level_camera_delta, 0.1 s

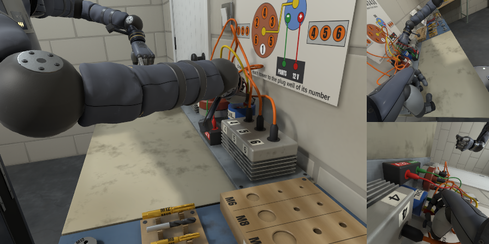R 163 206 642, 78 47 41, -46 0 89, 0, tips 16 36 106, 18 56 109, 7 45 63, -10 43 56, -22 42 50. L -184 179 946, -15 98 -10, -53 0 85, 11, tips 17 -29 106, 18 -65 107, 7 -44 74, -10 -40 66, -22 -39 59. Base. Camera 321, -2 37 93, 100 6 0

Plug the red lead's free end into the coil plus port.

R497505496499500501501t504522484i505477482m500500500r500500500l500500500 L500500499500500500501t500500500i500500500m500500499l500500500 B500500500
